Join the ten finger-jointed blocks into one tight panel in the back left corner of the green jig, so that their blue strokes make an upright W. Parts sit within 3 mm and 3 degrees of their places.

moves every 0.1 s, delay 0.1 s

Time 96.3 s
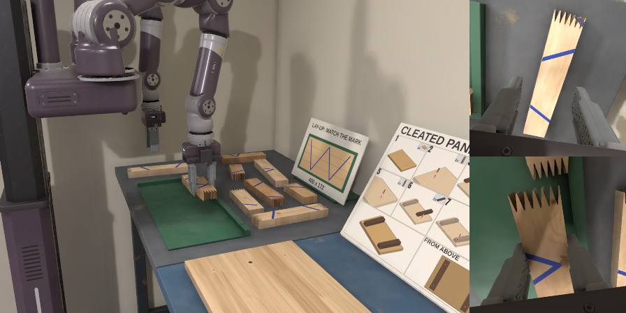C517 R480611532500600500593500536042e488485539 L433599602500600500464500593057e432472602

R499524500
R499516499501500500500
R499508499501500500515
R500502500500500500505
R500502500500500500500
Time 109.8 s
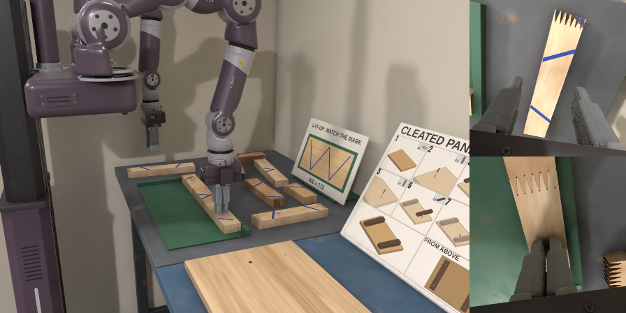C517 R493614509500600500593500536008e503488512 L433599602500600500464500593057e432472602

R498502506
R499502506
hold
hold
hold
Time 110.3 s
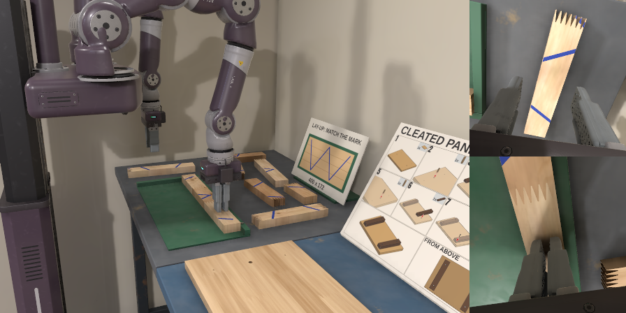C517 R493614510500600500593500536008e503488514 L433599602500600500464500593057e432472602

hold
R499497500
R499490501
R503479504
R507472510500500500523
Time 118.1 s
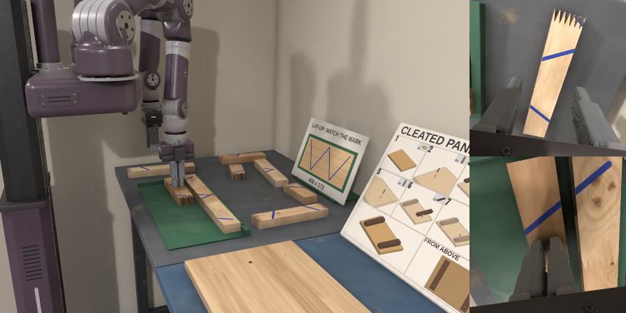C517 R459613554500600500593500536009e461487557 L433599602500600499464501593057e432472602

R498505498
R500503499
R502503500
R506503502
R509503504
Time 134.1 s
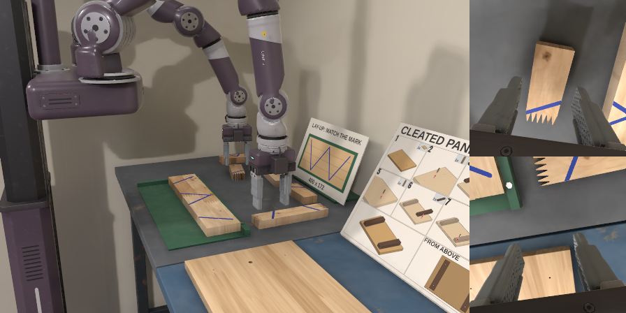C517 R523599481500600500593500536058e503474483 L504616602499600500599501511058e467501593

L499511500500500499460
L499504500500500499460
L499500501500500500460
L499499501500500500490
L499498501500500500490
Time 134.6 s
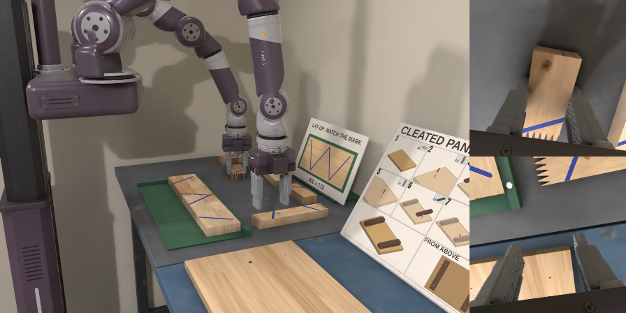C517 R523599481500600500593500536058e503474483 L503621602500600500599500511042e467504593

L499493500500500500490
L499486500
L498474499
L495465498500500500500
L485469491500499500500
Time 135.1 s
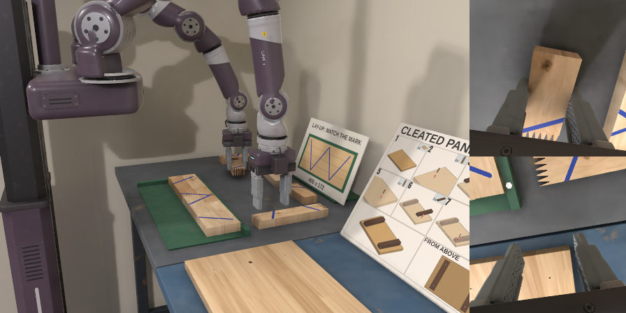C517 R523599481500600500593500536058e503474483 L503613601500600500599500511042e466494593

L474480482500497501500
L460491471500494501500
L449498462500493501500
L443500458500492501500
L442500458499492501500
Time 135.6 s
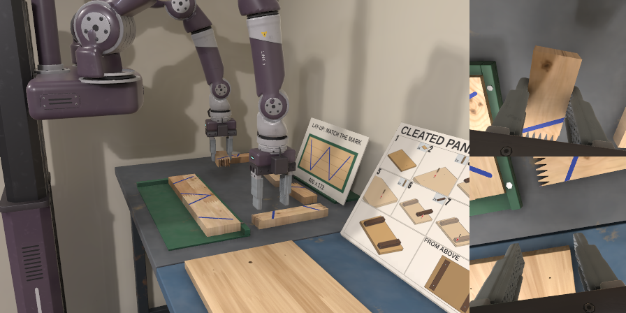C517 R523599481500600500593500536058e503474483 L485606587501600501598499520042e459481582

L442500459499493500500e481491470
Re502500500 L443500459499493500500e472495468
L446500461499493501500e476497466
L451500465500493501500
L467500477500495501500
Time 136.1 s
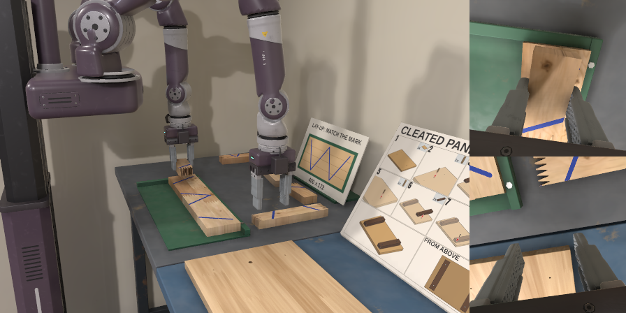C517 R522598481500600500593500536058e504474483 L456606566501600500594499533042e449478564

L483500487
L493499496
L497499500
hold
Le518500492
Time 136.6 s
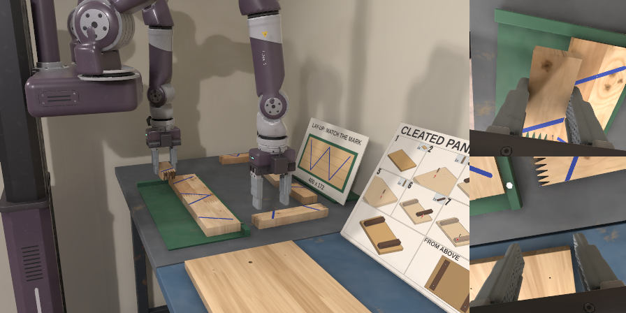C517 R523599482500600500593500536058e504474483 L449606561500600500593500536042e444478562

hold
hold
hold
hold
Re499500500 Le509500497
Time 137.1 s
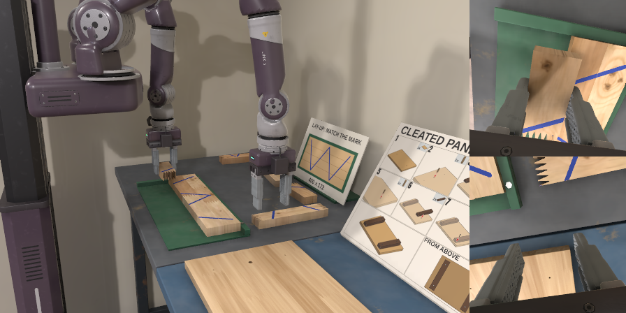C517 R523599481500600500593500536058e504474483 L450606561500600500593500536042e446478561

hold
hold
B497500500
B492500500
B488500500
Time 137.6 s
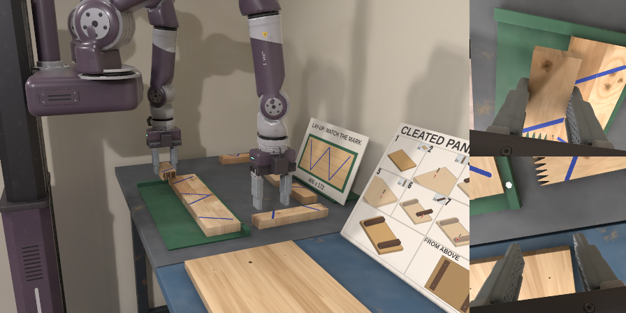C517 R522599481500600500593500536058e502474482 L449606560500600500593500536042e447478560

B491500500
hold
hold
hold
hold
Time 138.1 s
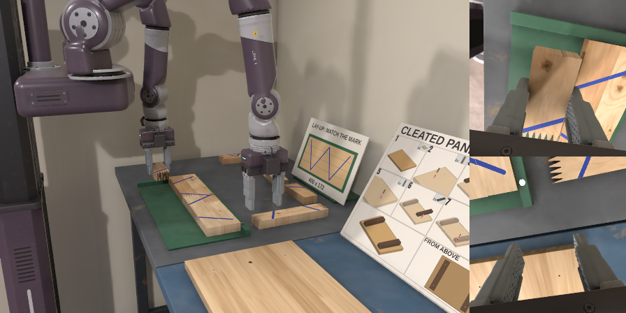C517 R519599480500600500593500536058e500474481 L446606559500600500593500536042e445478559

hold
hold
hold
hold
hold
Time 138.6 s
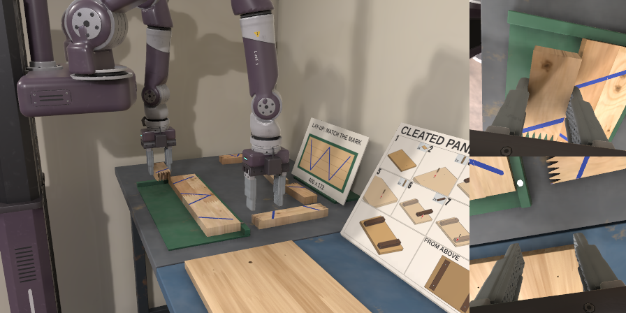C517 R519599480500600500593500536058e500474481 L446606559500600500593500536042e445478559

L500502501
L499505502
L499513502
L499521502
L499525501
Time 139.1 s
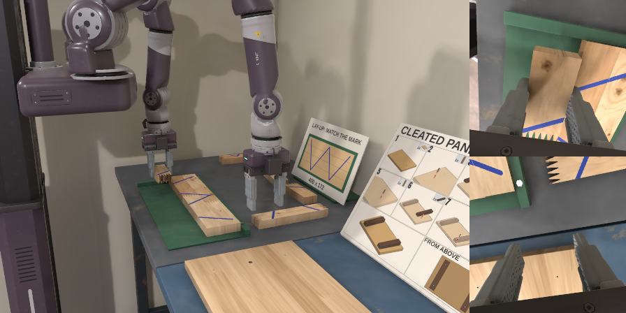C517 R519599480500600500593500536058e500474481 L446610560500600500593500536042e447484559

L499523501
L499516501
L499508500500499499514
L498502500500499500505
L498500500500500500500
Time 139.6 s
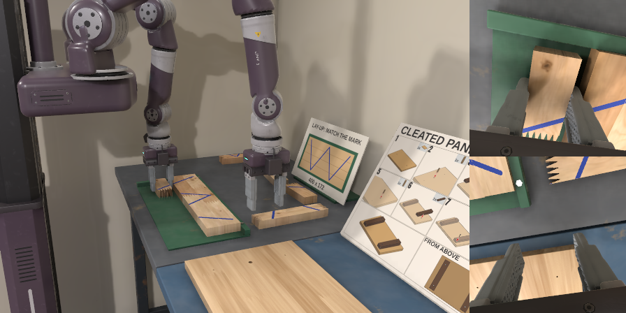C517 R519599480500600500593500536058e500474481 L446619560500600500593500536052e448492559

L500500502
L500499501
L499494501
L498488500
L498487500
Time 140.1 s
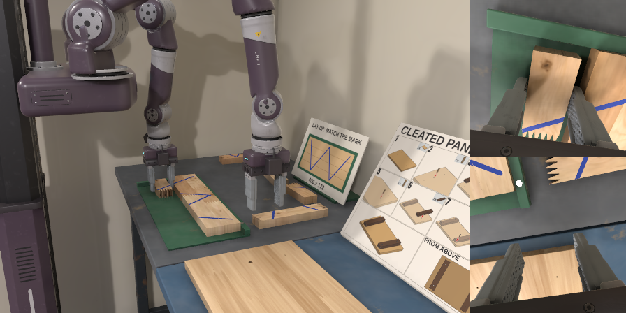C517 R519599480500600500593500536058e500474481 L446618560500600500593500536047e448489559

L498490500
L499494501
hold
hold
L499500500500500500462
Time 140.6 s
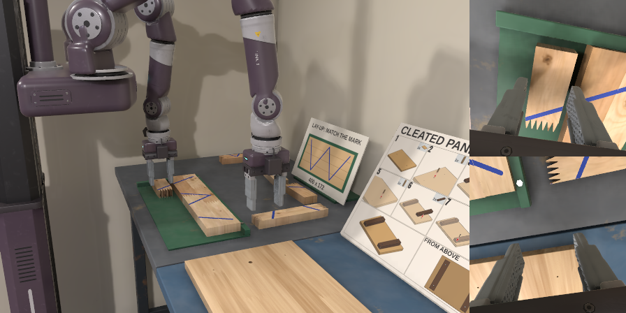C517 R519599480500600500593500536058e500474481 L446614560500600500593500537047e447487559

hold
hold
L499499501
hold
L498502500
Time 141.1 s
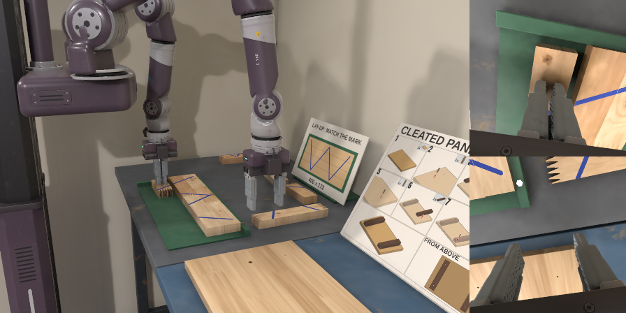C517 R519599480500600500593500536058e500474481 L446614560500600500593500536008e447487559

L497505499
L499504500
L502503502
L505503504
L508503505
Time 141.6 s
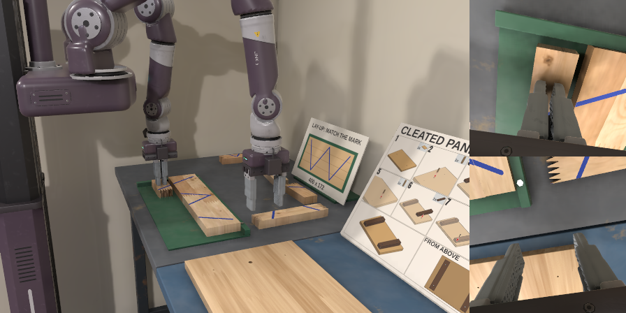C517 R519599480500600500593500536058e500474481 L447615560500600500593500537008e448487560

L507503506
L506503507
L502503509
L500503510
L500503511
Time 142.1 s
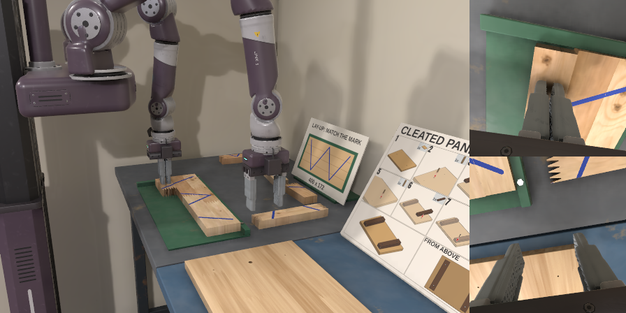C517 R519599480500600500593500536058e500474481 L449615563499600500593501536006e449487564

L500503510
hold
L499503503
hold
hold
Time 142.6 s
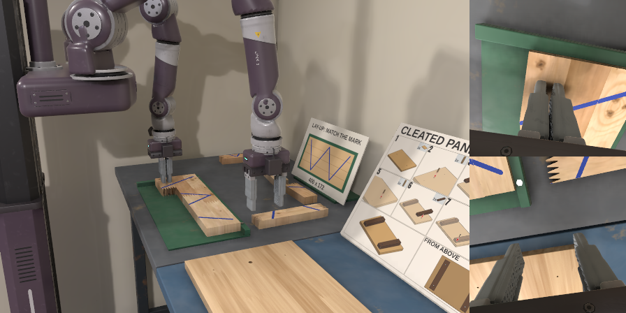C517 R519599480500600500593500536058e500474481 L449615565500600500593500536007e450487565

R501499504500496500500 L499496502
R504499508500490500500 L499488501500499500500
R510499517500476500500 L500474500500494500500
R515499526500463500500 L499465499500487500530
R519498532500454499500 L498468499500474500500
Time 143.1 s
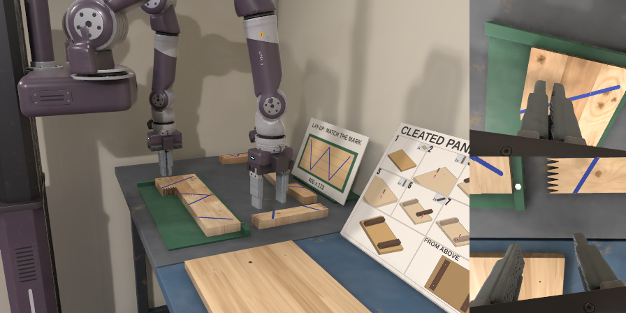C517 R524599487499600500576501565058e501475487 L449605565500600500589500545008e447478566

R521499535500450499500 L498478500500462500540
R522500537500448500500 L500488503500455500521e501489502
R522502537500448500500 L503496509500452500500e505496507
R522505534501451500500 L509499522500451501500e509500521
R518508530501458500500 L513500535500452501500e513500533
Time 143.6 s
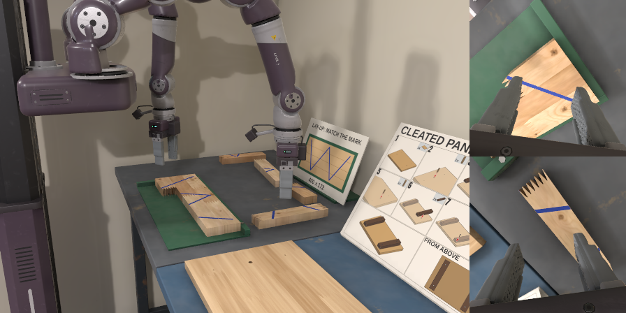C517 R535600506499600500493500600058e503481500 L451599570500600500529500596058e448472570

R512506522500470499500 L517499544500455500500e514500541
R506504512500484499500 L517499545500462499500
R502501504501493499500 L512499533500474499500
L507499518501485499500
L503499506
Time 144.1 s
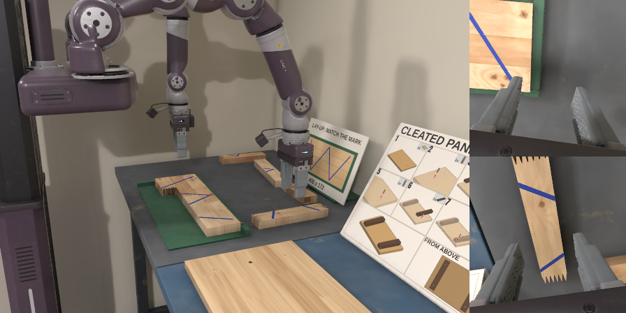C517 R539602512500600500463500593058e504485504 L459599588500600500470500595058e451472586

R499499499500501500500 L500499501500499500500
L499500500
Le513499502
Le513499502
hold
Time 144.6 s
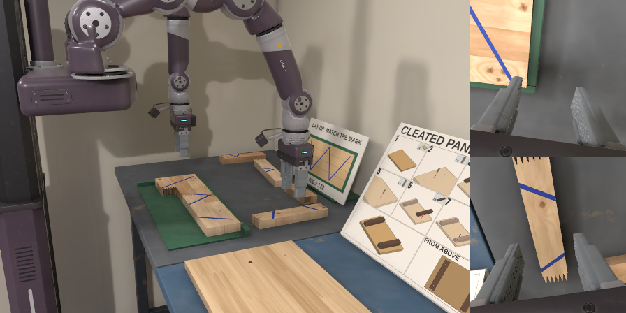C517 R539602512500600500463500593058e504485504 L459599589500600500469500595058e451472587

hold
R496502498
R494507497
R493517497
R494527497
R496532498
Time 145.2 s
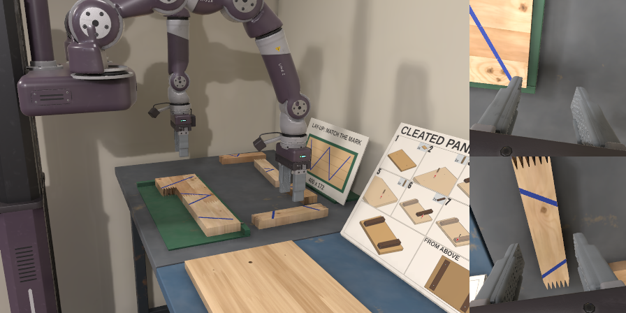C517 R537608511500600500463500593058e505491503 L459599589500600500469500595058e451472587

R498530499
R498520500
R498511500500500499460
R499503500500500499460
R499500500500500500460
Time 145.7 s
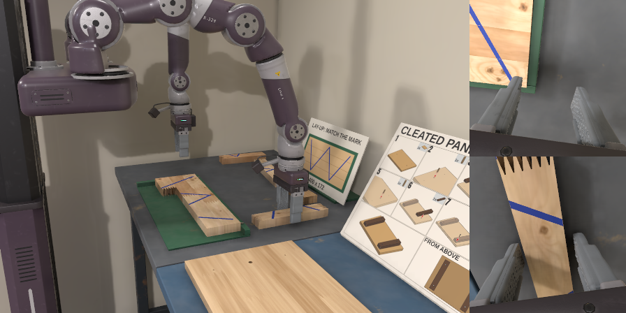C517 R537619510500600500463500593043e505500503 L459599589500600500469500595058e451472587

R500499500500500500490
R499498500500500500490
R499494500500500500490
R499487500
R499473500
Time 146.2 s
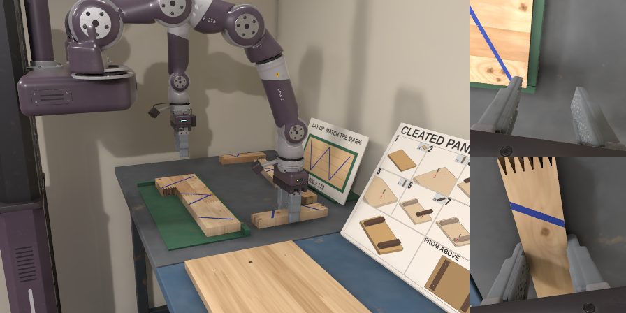C517 R537618510500600500463500593042e505498503 L459599589500600500469500595058e451472587

R496465501500501500500
R485468503500508500500
R472478505500516500500
R454489508500525501500
R441496511500533501500
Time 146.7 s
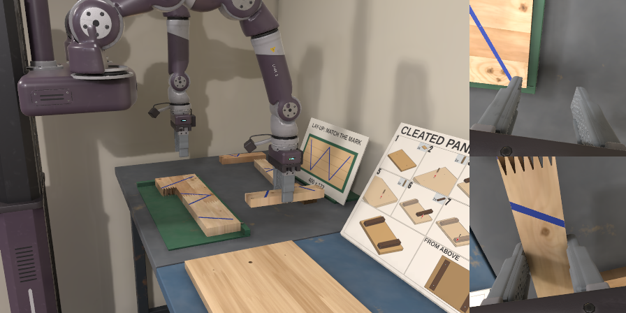C517 R529605512501600500479500598042e501482506 L459599589500600500469500595058e451472587

R433499512500538501500
R431499512500539501500e486491523
R430499511500539501500e485495527
R431499511500540501500e481499531
R432499513501540500500
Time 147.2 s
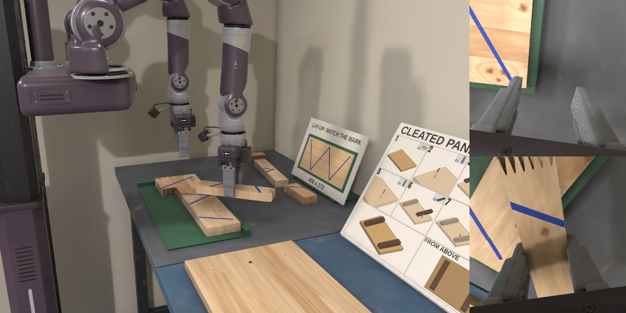C517 R494604518500600499548501588042e493478520 L459599589500600500469500595058e451472587

R432499512501539500500
R436499510501536501500
R445499508501531501500
R462500505501521501500
R479500503501511501500
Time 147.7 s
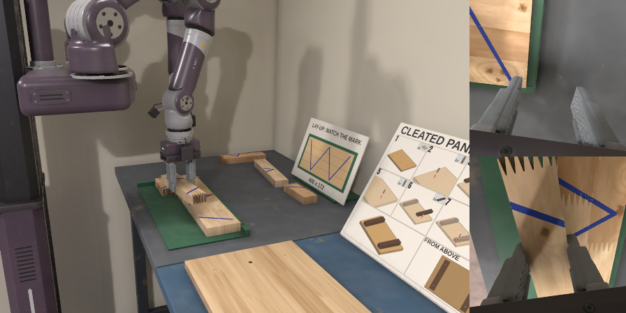C517 R462604523501600499591500542042e475481540 L459599589500600500469500595058e451472587

R491500501501505501500
hold
hold
hold
R500501500
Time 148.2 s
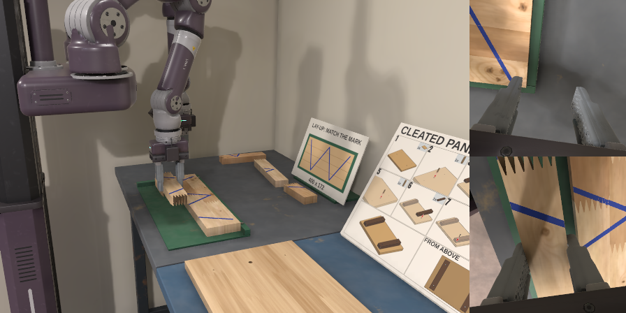C517 R459604524500600500594500535042e474482541 L459599589500600500469500595058e451472587

R501505501
R502514501
R502522500
R501526500
R500525500
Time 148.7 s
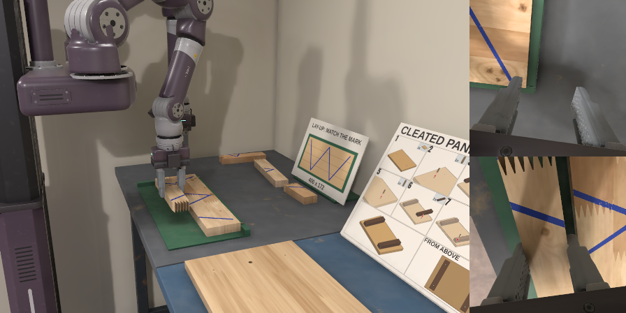C517 R460612524500600500593500535042e475491541 L459599589500600500469500595058e451472587

R499516499
R499508499500499500514
R499503500500500500505
hold
R500500499
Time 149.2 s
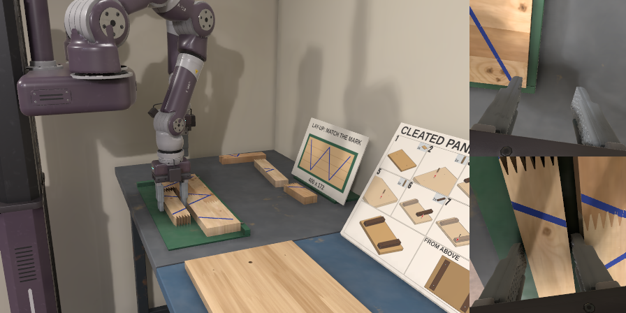C517 R460619524500600500593500536047e475496542 L459599589500600500469500595058e451472587

R500498499
R499493499
R499488499
R499487500
R499489500
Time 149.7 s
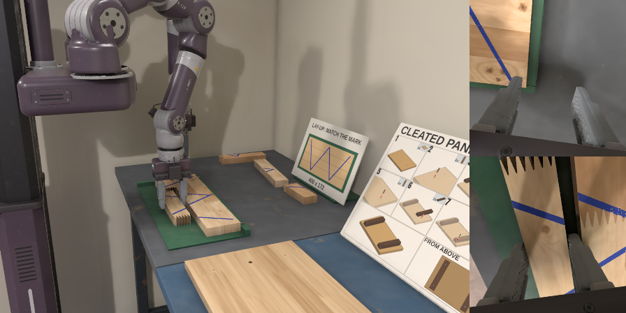C517 R460616524500600500593500536047e475492541 L459599589500600500469500595058e451472587

R499493499
R500497499
hold
R499499500500500500462
hold
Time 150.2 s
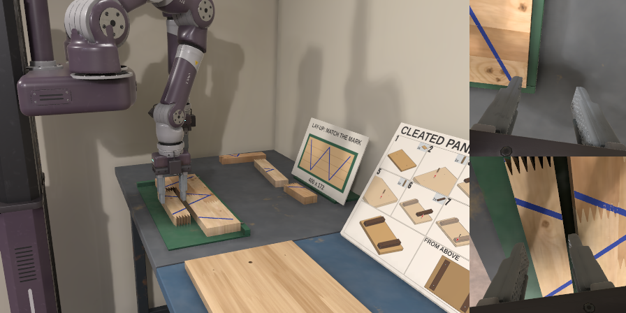C517 R460613524500600500593500535047e475490541 L459599589500600500469500595058e451472587

hold
hold
R499500499
R498503499
R498505499
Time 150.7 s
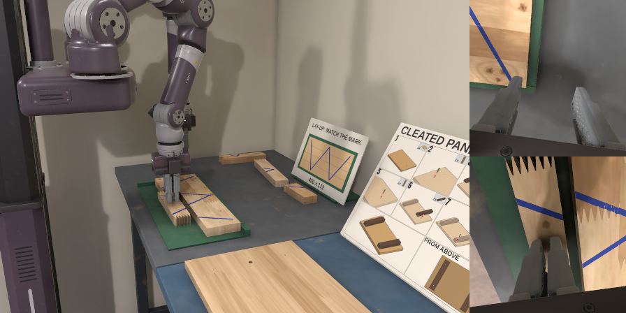C517 R459614524500600500593500535009e475491542 L459599589500600500469500595058e451472587

R500504499
R503502501
R506502502
R509502503
R508502504
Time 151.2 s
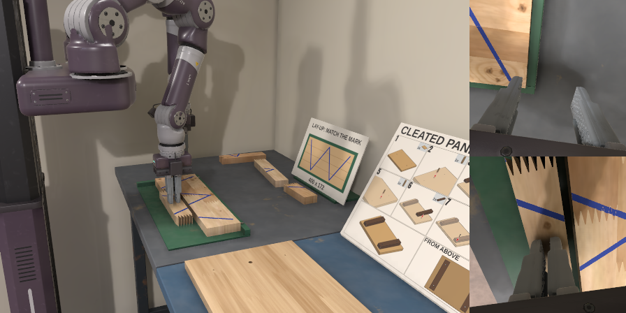C517 R461614525500600500594501535008e476491541 L459600589500600500469500595058e451472587

R508502506
R504502506
R501502507
R499502510501499499500
R497502510
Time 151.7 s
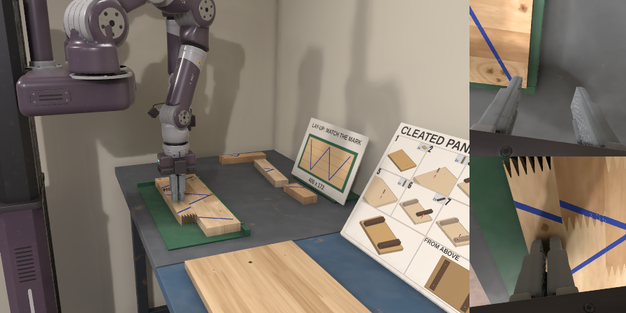C517 R463614528500600500593500536008e475490542 L459599589500600500469500595058e451472587

R497502510
R497502509
R498502508
R498502507
R499502506
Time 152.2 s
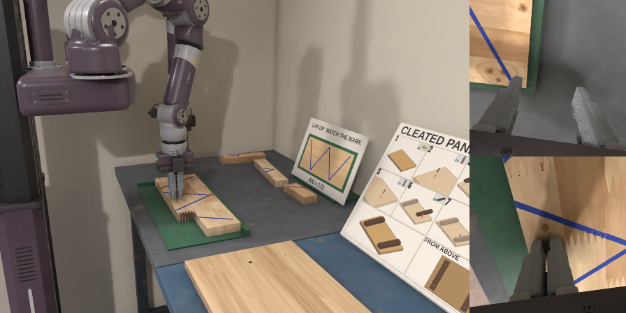C517 R461614532500600500593500536009e472490545 L459599589500600500469500595058e451472587

R500501505
hold
hold
hold
hold
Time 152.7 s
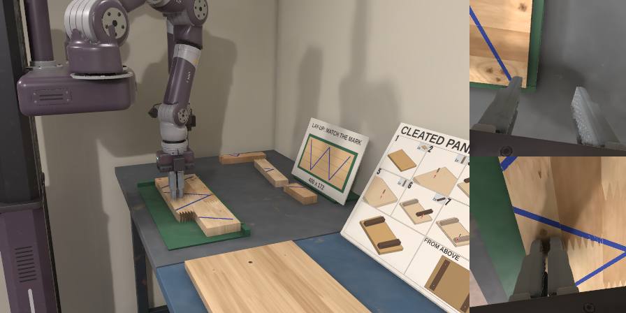C517 R461614533500600500593500536009e471489546 L459599589500600500469500595058e451472587

R499496500
R500489500
R506478501
R515471503500500500525
R531476505
R546486508500499500528
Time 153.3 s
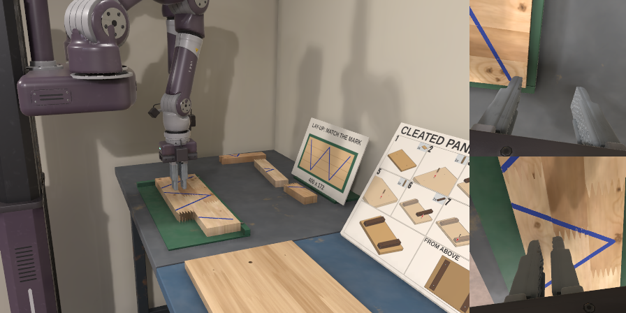C517 R466605534500600500593500536034e475478541 L459599589500600500469500595058e451472587

R557494510
R562498511
R564499512499499499500
R564499512
R564499512
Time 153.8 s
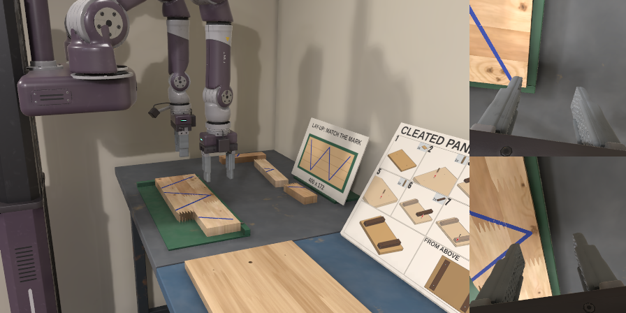C517 R497603540500600500593501538057e488477531 L459599589500600500469500595058e451472587

R564499511500499499500
R565499511
R563499511
R558499511
R548500509500499499500
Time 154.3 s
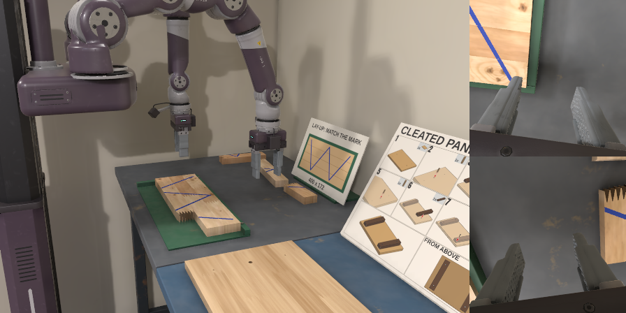C517 R531602546499600500592501539057e498489526 L459599589500600500469500595058e451472587

R532499506
R517499503
hold
hold
hold
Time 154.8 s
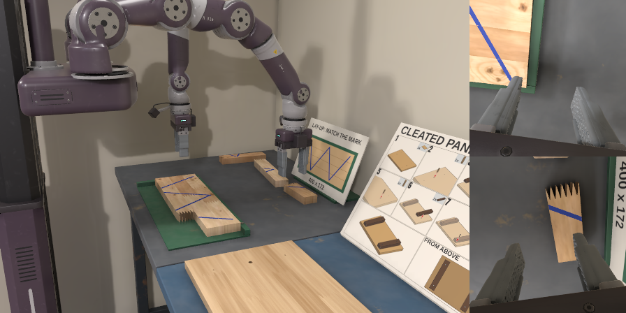C517 R543602549500600500592501540057e500496525 L459599589500600500469500595058e451472587

hold
B504500500
B512500500
R501500500 B520500500
B520500500
